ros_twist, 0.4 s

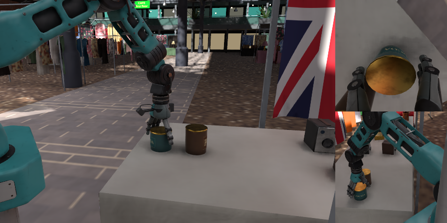R 549 91 49, 0 0 -100, 0 100 0, 106, tips 0 -64 122, 19 63 123, 0 63 123, -19 63 123. Camera 105 -600 374, 54 79 -27, 83 -56 0

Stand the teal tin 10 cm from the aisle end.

twist: {linear: {x: 0.000, y: 0.000, z: 0.027}, angular: {x: 0.00, y: 0.00, z: 0.00}}
gripper: {position: 0.106}
thumb: {thumb_x: 0.000, thumb_y: 0.000, thumb_z: 0.000}
index: {index_x: 0.000, index_y: 0.000, index_z: 0.000}
middle: {middle_x: 0.000, middle_y: 0.000, middle_z: 0.000}
ring: {ring_x: 0.000, ring_y: 0.000, ring_z: 0.000}
